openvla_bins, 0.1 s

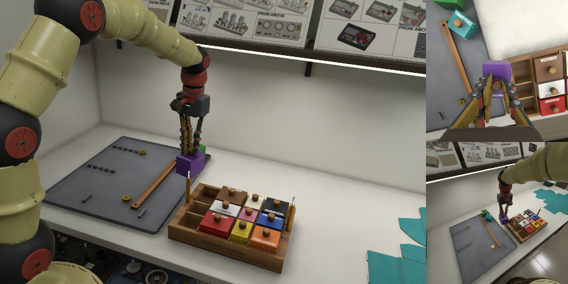R -69 19 1063, -6 89 45, 85 28 -44, 18. Base. Camera 1545, 6 -89 -45

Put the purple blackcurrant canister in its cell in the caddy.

140 133 119 128 118 122 0 128 128 128
